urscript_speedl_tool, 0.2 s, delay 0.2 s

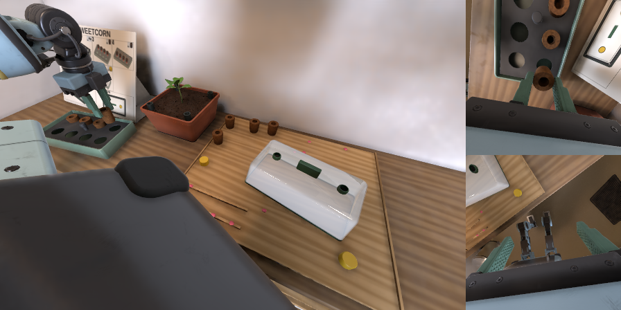R 237 130 -39, 0 100 0, 70 0 -72, 110. L -399 289 455, -7 100 2, 28 0 96, 34. Base. Head 46 48. Camera 402, 0 74 67, 100 0 0

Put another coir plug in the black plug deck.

speedl(in_tool([0.000, 0.000, 0.000, 0.00, 0.00, 0.00]), a=5) # right
rq_move(0) # right
speedl(in_tool([0.000, 0.000, 0.031, 0.00, 0.00, 0.00]), a=5) # left
rq_move(186) # left
set_base([0.000, 0.000, 0.00])
set_head([0.00, 0.00])
